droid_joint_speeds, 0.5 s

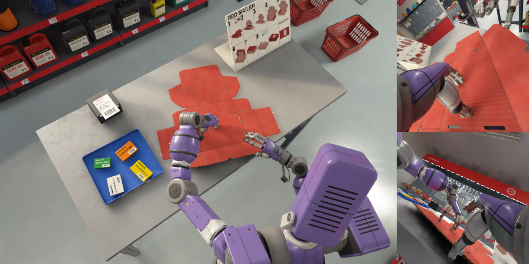R joints 27 14 -7 125 66 -41 -42, 488 -31 71, 57 59 -58, 40 42 81, 96, tips 15 -14 122, 21 106 124, 4 106 125, -13 107 122. L joints 91 28 -48 64 81 -76 -46, 629 123 18, 0 0 -100, -36 93 0, 67, tips 13 -5 125, 20 -87 125, 4 -88 125, -12 -90 122. Torso joints 400. Base. Camera 81 382 1235, 41 -16 -90, -24 -97 6

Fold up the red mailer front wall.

[0.05, -0.05, -0.03, 0.01, -0.11, -0.03, 0.09, 0.10, 0.002, 0.003, 0.000, 0.000, 0.000, 0.000, 0.000, 0.000, 0.000, 0.000, 0.000, 0.000, 0.00, 0.00, 0.00, 0.00, 0.00, 0.00, 0.00, 0.31, 0.000, 0.002, -0.001, 0.000, 0.000, 0.000, 0.000, 0.000, 0.000, 0.000, 0.000, 0.000, 0.000, 0.000, 0.000, 0.000]
